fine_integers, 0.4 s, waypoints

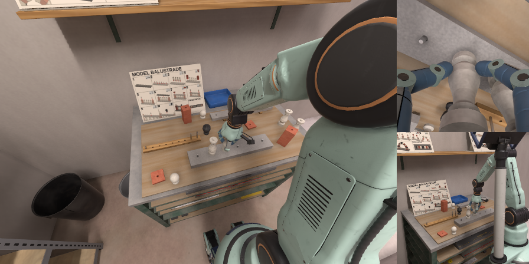R 387 -38 100, 6 -1 -100, -1 100 -1, 34, tips 0 -22 147, 21 13 147, -23 14 146. Base. Head -14 50. Camera 47 191 646, 62 -16 -77, -24 -97 0
38706,-3846,10011,-224,30802,-135,3366,0,-2223,14659,2138,1323,14654,-2301,1433,14625,0,0,0,-2440,8717

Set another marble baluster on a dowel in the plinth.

38637,-3784,9856,-226,30799,-136,1888,100,-1430,14359,1039,824,14254,-1235,777,14167,16,-5,1,-2443,8733
